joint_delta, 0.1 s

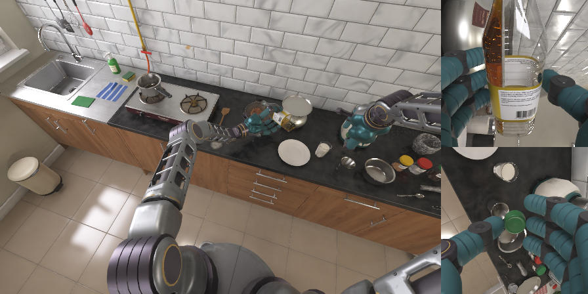R joints 17 25 12 107 118 -28 -127, 788 -357 388, 46 -10 -88, 85 -23 47, 33, tips 0 -31 232, 37 26 234, 0 30 235, -37 26 234. L joints 19 94 14 53 98 54 20, 1023 -32 152, 70 -71 2, 2 5 100, 73, tips 0 52 232, 37 -49 234, 0 -50 235, -37 -49 234. Torso joints 355. Camera 48 21 1136, 53 18 -83, 32 -95 0

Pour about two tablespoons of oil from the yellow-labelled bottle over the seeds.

R500500500500500500500485t500502500i500500500m500496499r500500500 L501499502499499502515485t500475494i500514497m500515497r500514497
